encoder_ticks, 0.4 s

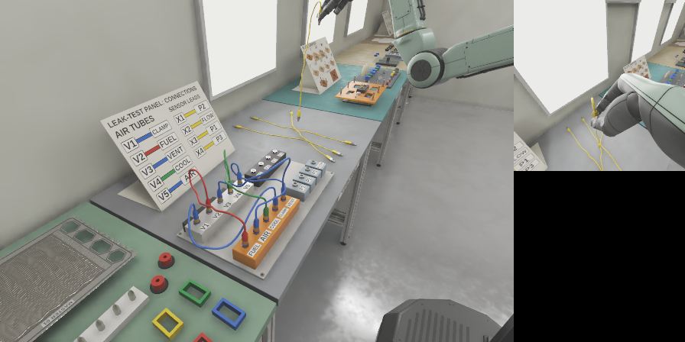R joints 25 55 96 6 -100 51, 781 -258 1327, 55 33 -77, 52 -85 0, 0, tips 19 41 148, 22 66 150, 8 54 76, -13 51 67. Torso joints 692. Base. Camera 374 808 1410, 45 -70 -55, -85 -53 -2
2338,2679,3145,2114,913,2625,0,19,41,148,22,66,150,8,54,76,-13,51,67,692,0,0,2048

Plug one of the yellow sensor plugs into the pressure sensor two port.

2338,2677,3147,2114,915,2626,0,25,68,138,27,38,138,8,54,76,-13,51,67,692,0,0,2048
